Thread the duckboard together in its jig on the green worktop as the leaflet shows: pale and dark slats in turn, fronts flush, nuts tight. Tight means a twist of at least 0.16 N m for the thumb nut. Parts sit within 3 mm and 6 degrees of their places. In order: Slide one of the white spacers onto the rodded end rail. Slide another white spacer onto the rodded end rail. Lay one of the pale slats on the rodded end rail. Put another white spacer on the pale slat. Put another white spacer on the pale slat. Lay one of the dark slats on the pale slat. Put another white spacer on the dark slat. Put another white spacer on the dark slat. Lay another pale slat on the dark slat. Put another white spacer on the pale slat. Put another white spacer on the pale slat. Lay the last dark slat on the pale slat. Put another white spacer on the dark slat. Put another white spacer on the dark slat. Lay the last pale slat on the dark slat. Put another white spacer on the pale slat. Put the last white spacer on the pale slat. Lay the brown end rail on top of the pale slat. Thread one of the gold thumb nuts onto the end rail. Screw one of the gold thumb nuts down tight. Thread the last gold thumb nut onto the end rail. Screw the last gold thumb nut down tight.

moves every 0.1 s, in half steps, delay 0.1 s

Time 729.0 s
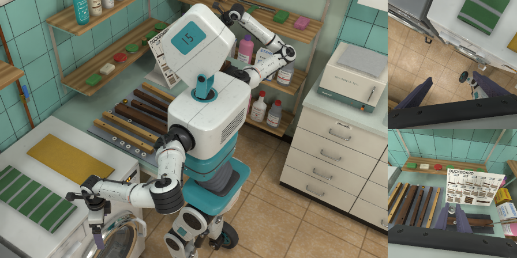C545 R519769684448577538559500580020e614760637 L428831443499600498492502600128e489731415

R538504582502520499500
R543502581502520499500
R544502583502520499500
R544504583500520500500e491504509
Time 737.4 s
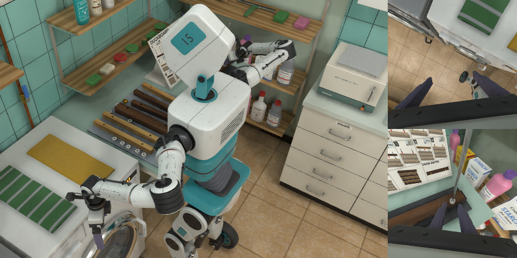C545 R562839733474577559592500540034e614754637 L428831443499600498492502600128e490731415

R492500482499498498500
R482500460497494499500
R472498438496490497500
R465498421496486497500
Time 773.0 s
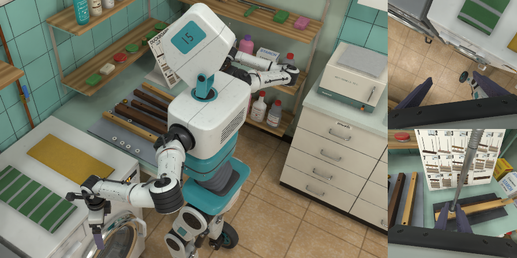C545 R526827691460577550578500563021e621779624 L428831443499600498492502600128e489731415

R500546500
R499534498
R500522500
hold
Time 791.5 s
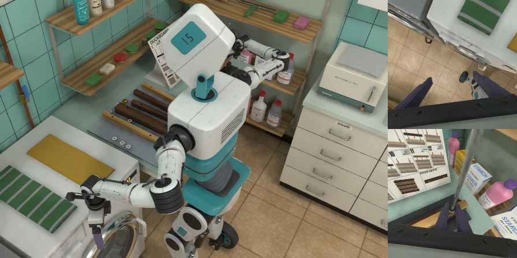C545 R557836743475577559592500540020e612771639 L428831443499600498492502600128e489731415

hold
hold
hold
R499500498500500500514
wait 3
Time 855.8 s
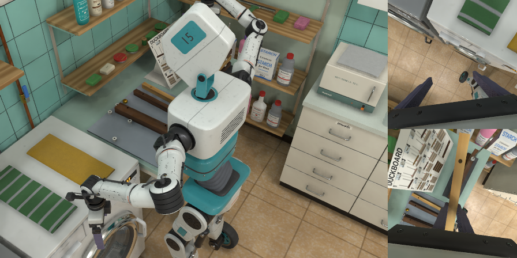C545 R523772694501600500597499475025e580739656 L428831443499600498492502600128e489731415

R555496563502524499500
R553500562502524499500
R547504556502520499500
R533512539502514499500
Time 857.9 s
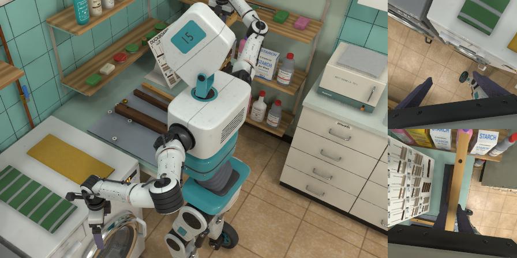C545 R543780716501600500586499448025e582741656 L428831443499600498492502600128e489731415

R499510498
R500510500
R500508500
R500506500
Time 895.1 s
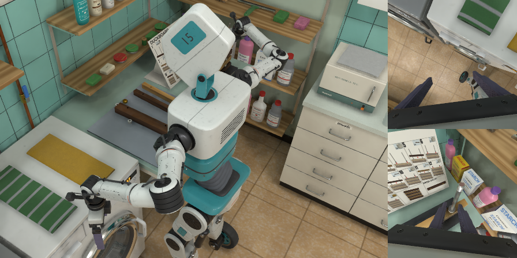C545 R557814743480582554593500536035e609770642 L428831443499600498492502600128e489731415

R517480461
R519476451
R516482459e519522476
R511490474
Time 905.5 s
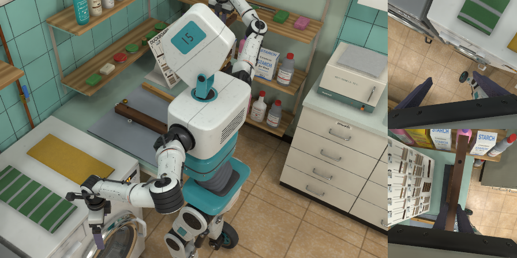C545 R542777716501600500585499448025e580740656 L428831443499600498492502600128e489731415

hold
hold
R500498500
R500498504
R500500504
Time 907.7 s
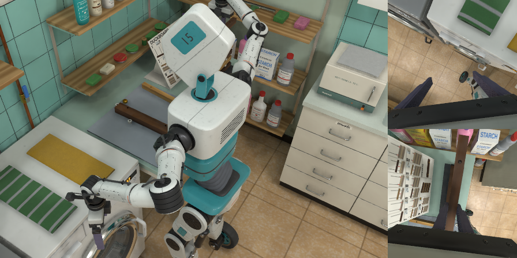C545 R542783716501600500585499448025e582743656 L427831443499600498492502600128e489731415

R503526501
R501536502
R501542502
R501544502
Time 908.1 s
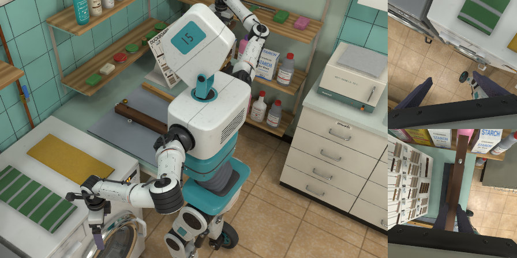C545 R542790716501600500585499448025e584746656 L427831443499600498492502600128e489731415

R501542502
R503544501
R501544502
R501544502
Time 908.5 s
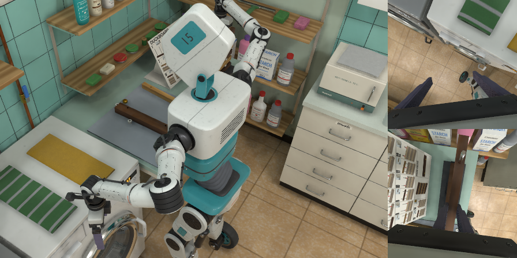C545 R542798716501600500585499448025e586750656 L427831443499600498492502600128e489731415

R501542502
R501542502
R503538501
R501530502
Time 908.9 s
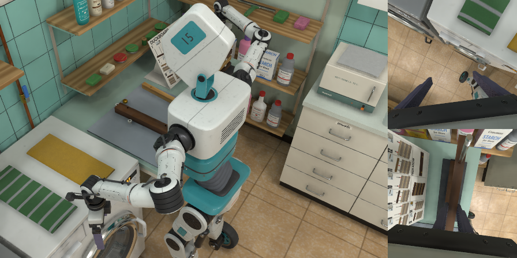C545 R542809716501600500585499448025e588753656 L427831443499600498492502600128e489731415

R501518502
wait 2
R501502502
hold
R501504502498502501514
R501504502498502501511
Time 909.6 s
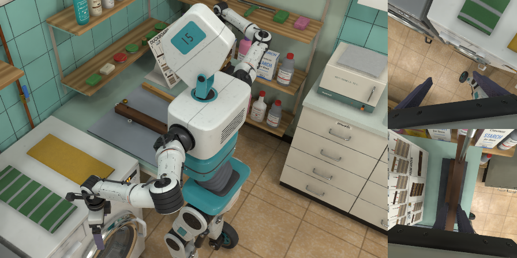C545 R542812716501600500585499448025e589754656 L427831443499600498492502600128e489731415

hold
R501504502498500501500
R500500500
hold
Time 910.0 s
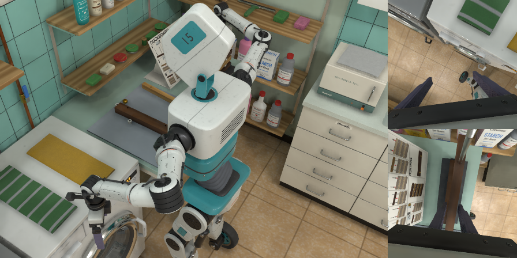C545 R543812717501600500585499448036e589754656 L428831443499600498492502600128e489731415

R500492500
R500482500
R500470500
R502456499
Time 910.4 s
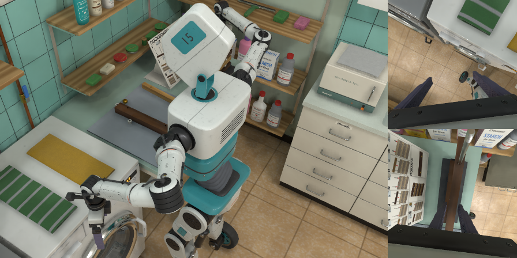C545 R543810717501600500585499448036e588754656 L428831443499600498492502600128e489731415

R502456499
R500466500
R500482500
R500494500
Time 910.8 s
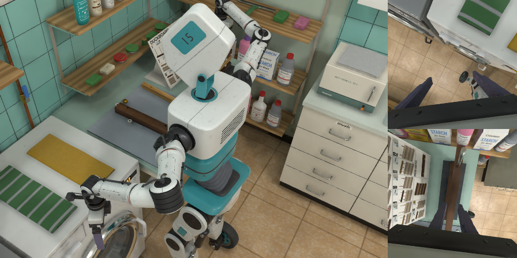C545 R543801717501600500585499448036e587752656 L428831443499600498492502600128e489731415

hold
R500500500
hold
R507498492
R519494476
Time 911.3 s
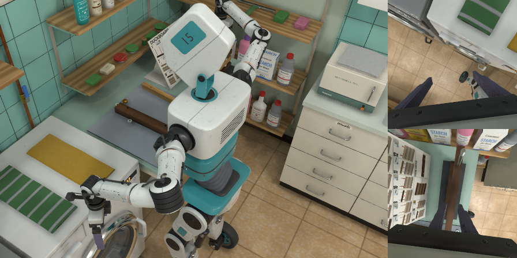C545 R543801717501600500585499448036e587751656 L428831443499600498492502600128e489731415

R530490456
R539486437498500501500
R526486426
R497490420
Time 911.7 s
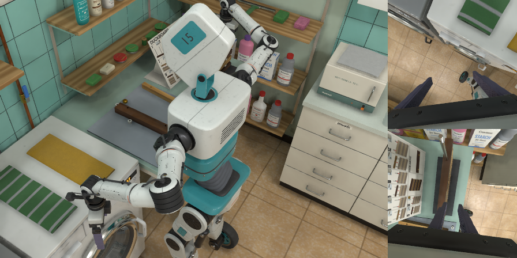C545 R550798706500600500585500448036e596758652 L428831443499600498492502600128e489731415

R472496417
R460500415
R455500415
R452500417
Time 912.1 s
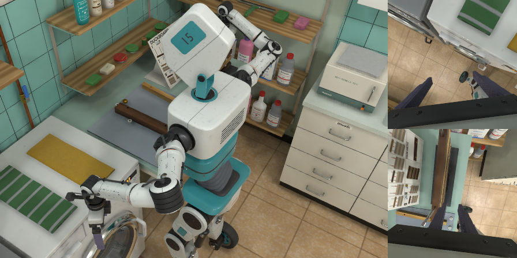C545 R543797688501600500585500448036e601764649 L428831443499600498492502600128e489731415

R446506423
R437514432
R430520440
R424526446
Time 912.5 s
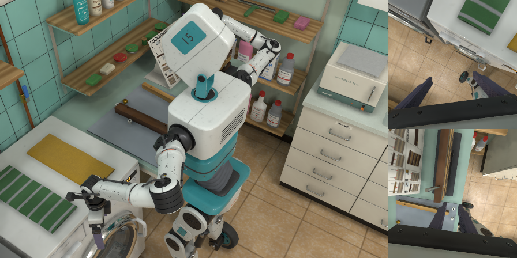C545 R531799672501600500585499448036e599761650 L428831443499600498492502600128e489731415

R420528446
R420526446
R422526445
R424526446
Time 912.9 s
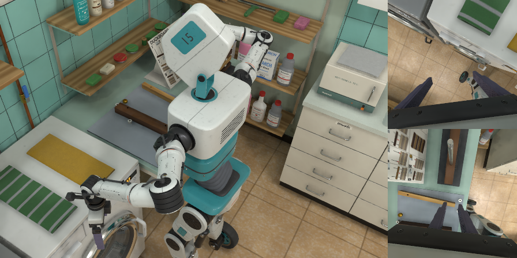C545 R514805661501600500585499448036e589754655 L428831443499600498492502600128e489731415

R423530451499500503496
R418534456e424468515
R416538460
R418540463
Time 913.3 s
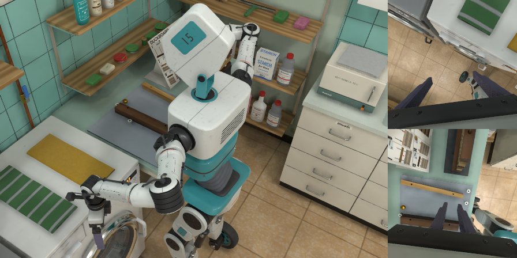C545 R497811651501600500585499448032e574747660 L428831443499600498492502600128e489731415

R417540466498500501500
R415538467
R415540467
R415542467
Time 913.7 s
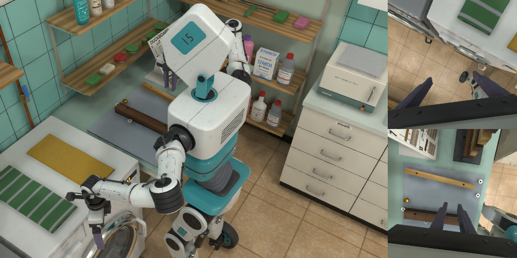C545 R479820643501600499585498448032e554744661 L428831443499600498492502600128e489731415

R418540468e412502485
R421538468
R421538468
R421538468
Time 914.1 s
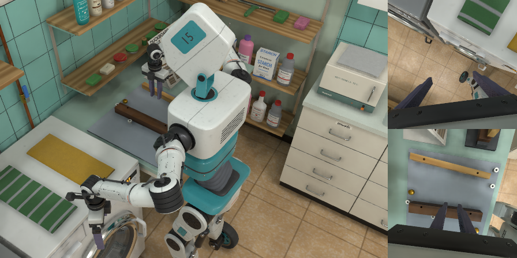C545 R462829636501600499585498448032e534745658 L428831443499600498492502600128e489730415

R420538467
R418540468
R417540466
R418540463
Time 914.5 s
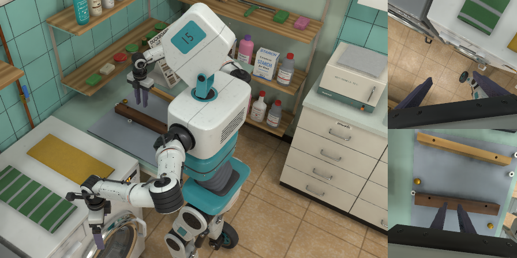C545 R444837630502600499585498448032e516750650 L428831443499600498492502600128e489730415

R427542467
R444546478
R466544489
R486534496
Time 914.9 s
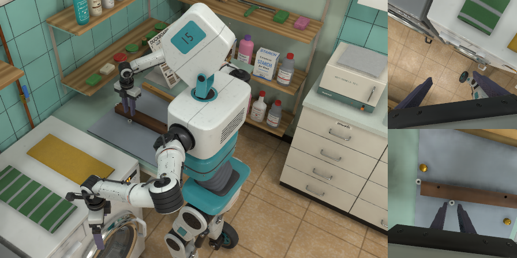C545 R430846623501600499585498448032e501758640 L427831443499600498492502600128e489730415

R496520497
hold
hold
hold
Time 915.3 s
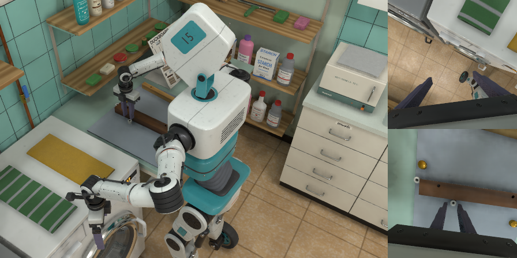C545 R429850623501600499585499448032e500761638 L428831443499600498492502600128e489730415

R502508499
R505518497500498500500
R503526498
R500530500
R500530500
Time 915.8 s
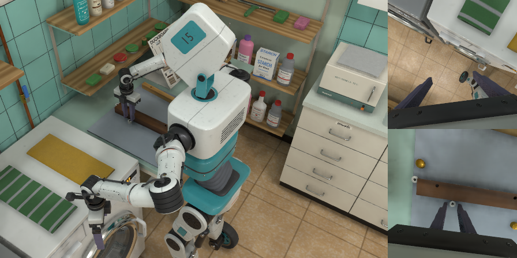C545 R430853623501600499586499449032e500763638 L428831443499600498492502600128e489730415

R500528500
R500524500
R500516500
R500506500
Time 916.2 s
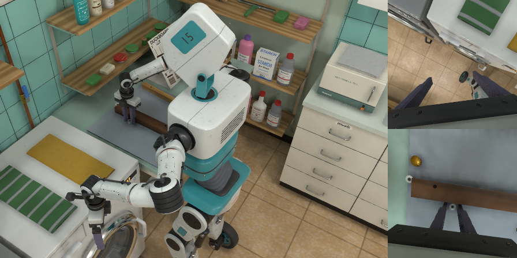C545 R430859623501600499586499449032e499767637 L428831443499600498492502600128e489730415

hold
R500500500500500500469
hold
hold
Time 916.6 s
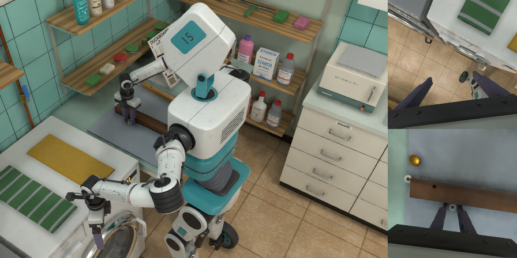C545 R430860623501600499586499449031e499767637 L428831443499600498492502600128e489730415

hold
hold
hold
R500482500
R500460500
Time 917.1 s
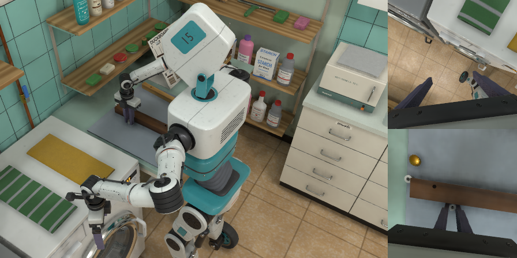C545 R430860623501600499586499449021e499767637 L428831443499600498492502600128e489730415

R500436500
R503422501500500500500
R514420508
R529426518500498500500e531448526
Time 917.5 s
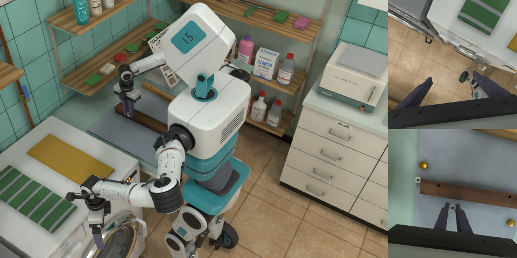C545 R430845623500600500586500449021e501760639 L427831443499600498492502600128e489730415

R542434527499496498500
R553440534499496498500
R555442538499496498500
R556444540501494497500
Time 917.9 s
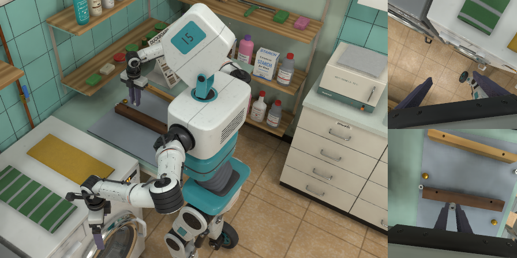C545 R440831629500600499587500451021e510749646 L427831443499600498492502600128e489731415

R555444538501494497500
R557444537499496498500
R557444537499496498500
R554442536500494500500
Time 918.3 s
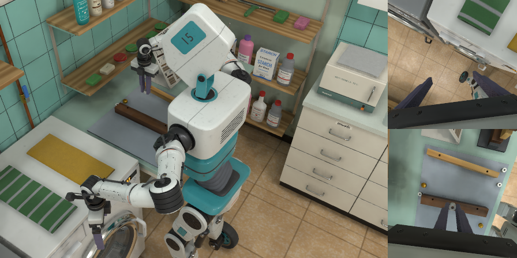C545 R453819638500600499589500454021e524743653 L427831443499600498492502600128e489731415

R554440539
R556440540501496497500
R557442537501494497500
R557444537499494498500
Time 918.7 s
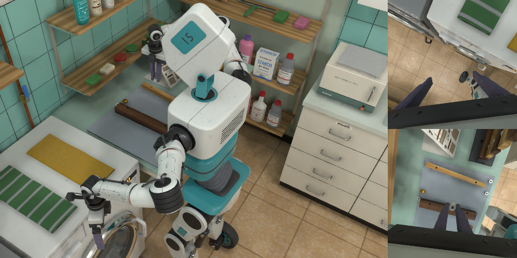C545 R465805646500600500591500458021e538739657 L428831443499600498492502600128e489731415

R558444539499496498500
R558444539499496498500
R560446538502496499500
R560446538502496499500e554490498
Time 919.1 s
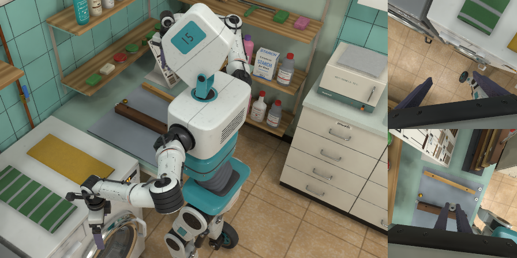C545 R478793654500600499592500461021e552737659 L428831443499600498492502600128e489731415

R558446539499494498500
R556444540499494498500
R556442540
R557444541502496499500
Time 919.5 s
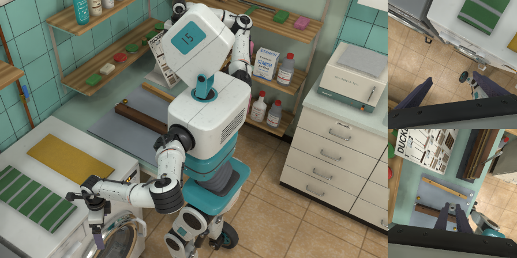C545 R491780663500600499594500465021e563736658 L428831443499600498492502600128e489731415

R557454546502494499500
R560466551501492497500e536496494
R561482556501492497500
R561496560500490500500
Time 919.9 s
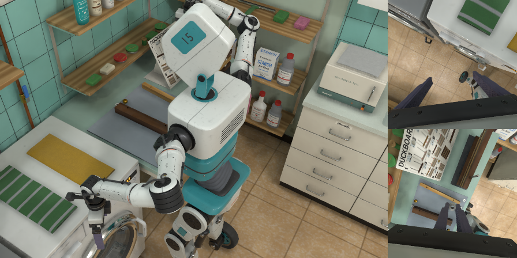C545 R504771673500600499595499470021e571736657 L427831443499600498492502600128e489731415

R565504560500490500500e538514495
R567504559502490499500e540506489
R567506550502490499500e539504488
R563510543502492499500
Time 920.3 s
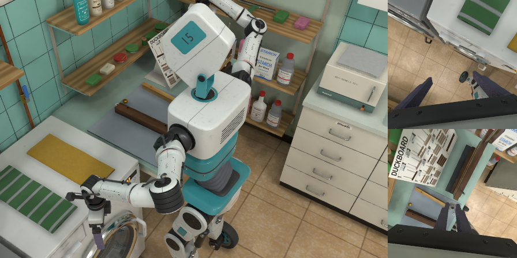C545 R516772684500600499597500476021e579739656 L428831443499600498492502600128e489731415

R544516530502494499500e527514494
R526522518
R511518508
R503514501
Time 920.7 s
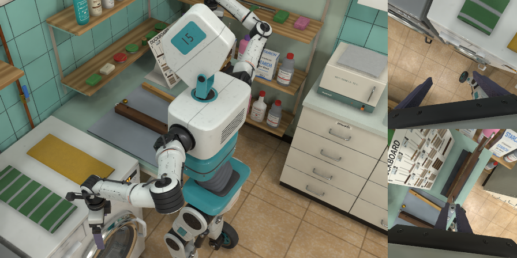C545 R527776691500600500598500481021e585742655 L428831443499600498492502600128e489731415

hold
hold
R500500500
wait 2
R502502499
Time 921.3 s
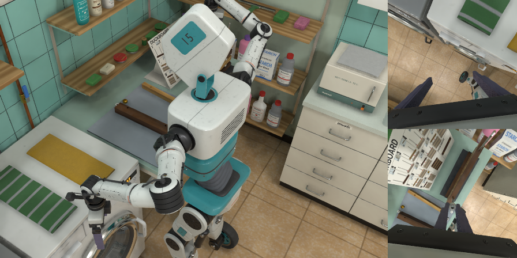C545 R527777691501600500598499481021e586743655 L428831443499600498492502600128e489731415

R503504498497500499500
R502508499
R500512500
R500512500
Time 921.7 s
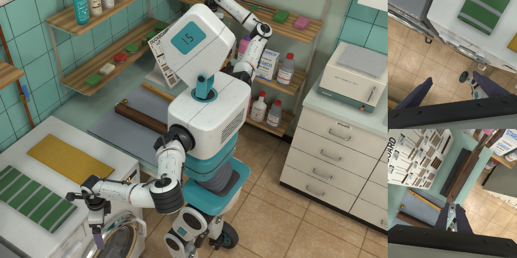C545 R527778691501600499598499481021e586743655 L428831443499600498492502600128e489731415

R500508500
R500506500
R500508500
R500510500
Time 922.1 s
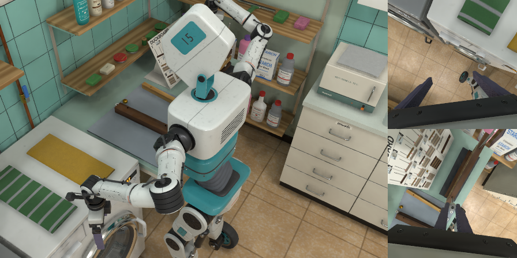C545 R527780691501600499598499481021e587744655 L428831443499600498492502600128e489731415

R500510500
R500510500
R502512499
R502512499
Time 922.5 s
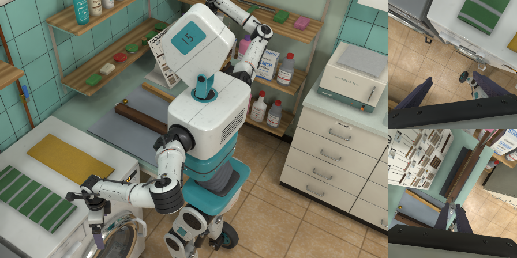C545 R527782691501600499598499481021e587745655 L428831443499600498492502600128e489731415

R500510500
R500508500
R500506500
hold
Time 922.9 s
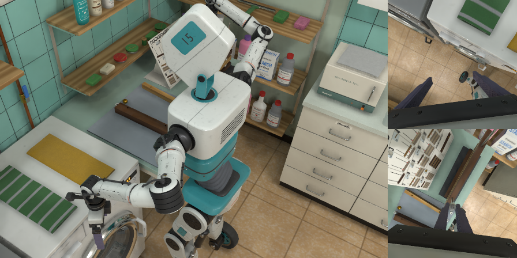C545 R527784691501600499598499481021e588747655 L428831443499600498492502600128e489731415

hold
hold
R500504500
R500516500
R500528500502500499500
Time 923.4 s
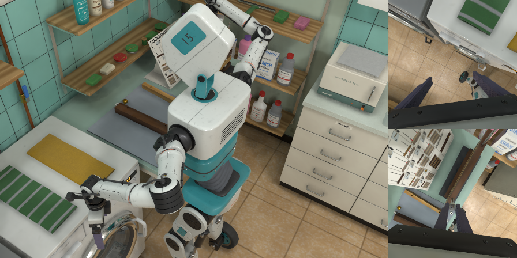C545 R527785691501600499598499481021e588747655 L428831443499600498492502600128e489731415

R501538502
R500544500
R500546500
R500544500
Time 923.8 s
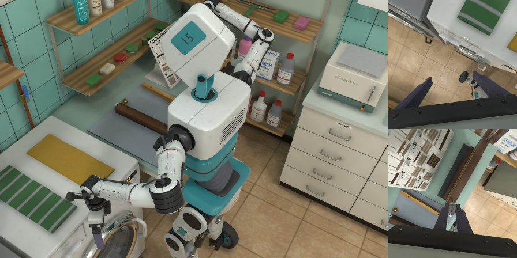C545 R527794691502600499598498481021e590750655 L428831443499600498492502600128e489731415

R500544500
R500542500
R500532500
R500520500
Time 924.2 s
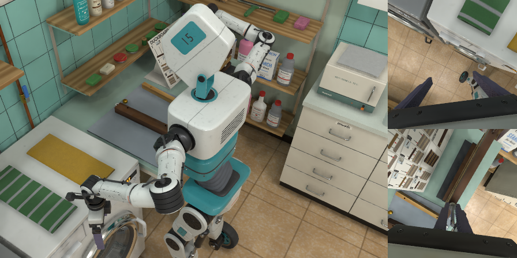C545 R527803691501600499598498481021e592754654 L428831443499600498492502600128e489731415

hold
hold
hold
R500502500
R500504500501500502515
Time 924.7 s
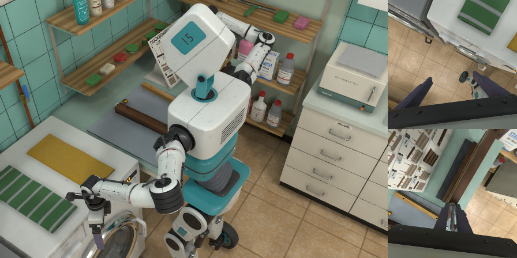C545 R527805691501600500598499481021e592755654 L428831443499600498492502600128e489731415

R500502500501500502513
hold
hold
hold
hold
